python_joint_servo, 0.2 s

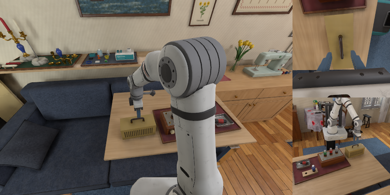R joints -25 19 112 0 49 104, 486 201 205, 0 0 -100, -98 -19 0, 50. Torso joints 522. Base. Head 0 41. Camera 8 151 745, 75 0 -66, 0 -100 0
arm.servo_j([-0.441, 0.333, 1.949, -0.003, 0.863, 1.823])
arm.gripper.move(0.050)
torso.move(0.522)
base.move(0.000, 0.000, 0.000)
head.move(0.000, 0.722)

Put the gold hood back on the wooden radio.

arm.servo_j([-0.453, 0.341, 1.945, 0.004, 0.857, 1.830])
